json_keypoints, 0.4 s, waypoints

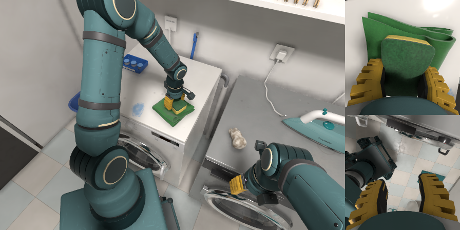R 426 11 170, 0 0 -100, 94 -34 0, 51. L 360 462 55, 0 -1 -100, -91 -41 0, 50. Camera 179 -33 687, 19 55 -81, 95 -31 1
{"right": {"points": [426.1, 10.8, 289.8, 392.3, 22.7, 169.8, 459.4, -1.4, 169.7]}, "left": {"points": [360.5, 462.8, 175.5, 328.5, 448.1, 55.6, 392.2, 476.3, 55.4]}}

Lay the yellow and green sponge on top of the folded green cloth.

{"right": {"points": [426.0, 10.3, 289.9, 392.9, 22.1, 169.9, 458.5, -1.6, 169.8]}, "left": {"points": [359.3, 463.1, 160.3, 329.0, 449.4, 40.3, 389.8, 475.9, 40.2]}}
